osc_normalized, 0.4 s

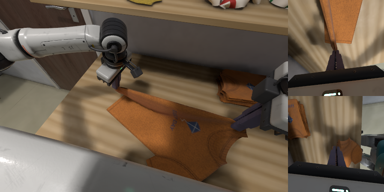R 329 -196 976, 10 -3 -99, -96 28 -10, 4. L 446 221 884, 16 24 -96, -96 27 -9, 3. Base. Head 14 54. Camera 141 18 1289, 56 14 -81, 25 -97 0

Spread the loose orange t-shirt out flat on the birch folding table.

[0.108, -0.023, 0.173, -0.010, -0.035, 0.131, 1.00, -0.096, 0.029, 0.195, -0.045, -0.022, 0.130, 1.00, 0.000, 0.000, 0.000, 0.000, 0.000]
